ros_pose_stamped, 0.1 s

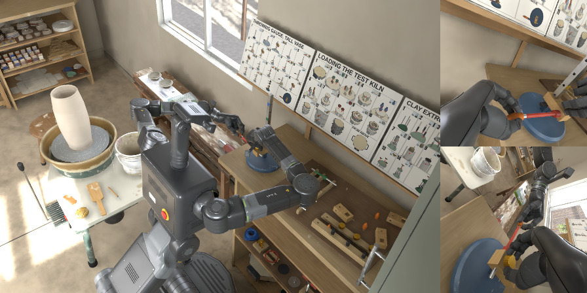R 487 73 112, 45 2 -89, -6 100 -1, 18, tips 16 31 124, 24 64 125, 6 64 125, -10 40 58, -21 40 53. L 499 226 86, -5 -86 -50, -100 5 0, 8, tips 15 -35 124, 23 -57 125, 6 -60 125, -10 -43 56, -22 -42 51. Base. Camera -438 -893 1315, 44 60 -67, 81 -59 0
right_pose: {position: {x: 0.4866, y: 0.0726, z: 0.1124}, orientation: {x: -0.033, y: 0.972, z: 0.003, w: 0.234}}
right_gripper: {position: 0.0183}
right_thumb: {thumb_x: 0.0155, thumb_y: 0.0309, thumb_z: 0.1242}
right_index: {index_x: 0.0241, index_y: 0.0643, index_z: 0.1252}
right_middle: {middle_x: 0.0064, middle_y: 0.0639, middle_z: 0.1252}
right_ring: {ring_x: -0.0096, ring_y: 0.0403, ring_z: 0.0581}
right_little: {little_x: -0.0213, little_y: 0.0401, little_z: 0.0527}
left_pose: {position: {x: 0.4989, y: 0.2263, z: 0.0860}, orientation: {x: 0.596, y: -0.630, z: 0.343, w: 0.361}}
left_gripper: {position: 0.0082}
left_thumb: {thumb_x: 0.0149, thumb_y: -0.0352, thumb_z: 0.1244}
left_index: {index_x: 0.0231, index_y: -0.0567, index_z: 0.1250}
left_middle: {middle_x: 0.0058, middle_y: -0.0600, middle_z: 0.1254}
left_ring: {ring_x: -0.0099, ring_y: -0.0435, ring_z: 0.0558}
left_little: {little_x: -0.0223, little_y: -0.0422, little_z: 0.0509}
base: {forward: 0.0000, left: 0.0000, turn_left: 0.000}

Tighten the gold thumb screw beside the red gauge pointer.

right_pose: {position: {x: 0.4877, y: 0.0731, z: 0.1122}, orientation: {x: 0.150, y: 0.960, z: -0.038, w: 0.233}}
right_gripper: {position: 0.0036}
right_thumb: {thumb_x: 0.0163, thumb_y: 0.0409, thumb_z: 0.1216}
right_index: {index_x: 0.0229, index_y: 0.0575, index_z: 0.1234}
right_middle: {middle_x: 0.0062, middle_y: 0.0581, middle_z: 0.1233}
right_ring: {ring_x: -0.0096, ring_y: 0.0402, ring_z: 0.0578}
right_little: {little_x: -0.0212, little_y: 0.0406, little_z: 0.0520}
left_pose: {position: {x: 0.4993, y: 0.2263, z: 0.0858}, orientation: {x: 0.596, y: -0.630, z: 0.343, w: 0.361}}
left_gripper: {position: 0.0000}
left_thumb: {thumb_x: 0.0144, thumb_y: -0.0442, thumb_z: 0.1216}
left_index: {index_x: 0.0232, index_y: -0.0542, index_z: 0.1246}
left_middle: {middle_x: 0.0064, middle_y: -0.0537, middle_z: 0.1228}
left_ring: {ring_x: -0.0100, ring_y: -0.0436, ring_z: 0.0556}
left_little: {little_x: -0.0220, little_y: -0.0422, little_z: 0.0510}
